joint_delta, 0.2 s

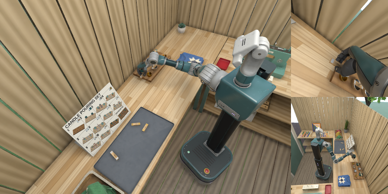R joints -37 36 69 100 36 -75 24, 177 -690 116, 0 1 -100, 40 -92 -1, 15, tips 15 32 124, 23 61 125, 7 62 125, -10 41 61, -22 40 55. Torso joints 697. Base. Camera 745 206 1187, -33 -51 -79, -79 61 -6

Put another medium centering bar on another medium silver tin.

R478510558426534529433486t500504499i500498500m500499500r500500500l500499500
